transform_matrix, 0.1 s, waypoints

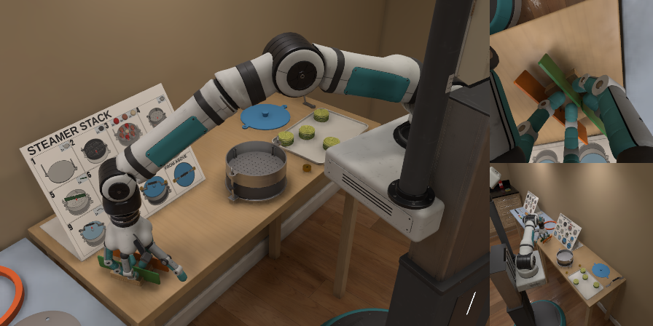R 272 660 918, 0 0 -100, 82 57 0, 96, tips 0 -119 127, 15 -5 147, 15 20 147, -14 20 147, -16 -5 147. Base. Camera -522 874 1763, 68 -44 -58, -55 -83 -2
matrix: -0.574 0.819 0.002 0.272 0.819 0.574 -0.002 0.660 -0.002 0.000 -1.000 0.918; gripper: 0.096; thumb: 0.000 -0.119 0.127; index: 0.015 -0.005 0.147; middle: 0.015 0.020 0.147; ring: -0.014 0.020 0.147; little: -0.016 -0.005 0.147
base: 0.000 0.000 0.000

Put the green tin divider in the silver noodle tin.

matrix: -0.574 0.819 0.002 0.272 0.819 0.574 -0.002 0.660 -0.003 0.000 -1.000 0.918; gripper: 0.088; index: 0.007 -0.002 0.145; middle: 0.011 0.015 0.147; ring: -0.010 0.015 0.147; little: -0.008 -0.002 0.145
base: 0.001 -0.001 0.000
